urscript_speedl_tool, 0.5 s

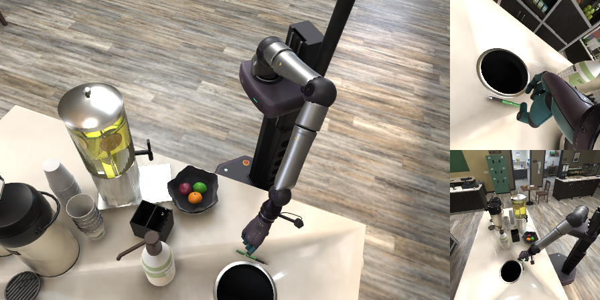R 191 1180 435, -2 100 0, -60 -2 -80, 12, tips 17 28 106, 17 66 107, 6 44 74, -10 40 66, -21 39 59. Camera 1282, 6 81 59, 100 -7 0

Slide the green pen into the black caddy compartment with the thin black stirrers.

speedl(in_tool([0.101, -0.004, 0.048, -0.06, -0.53, -0.33]), a=5)
rq_move(223)
set_thumb([0.000, 0.000, 0.000])
set_index([0.000, 0.000, 0.000])
set_middle([0.000, 0.000, 0.000])
set_ring([0.000, 0.000, 0.000])
set_little([0.000, 0.000, 0.000])
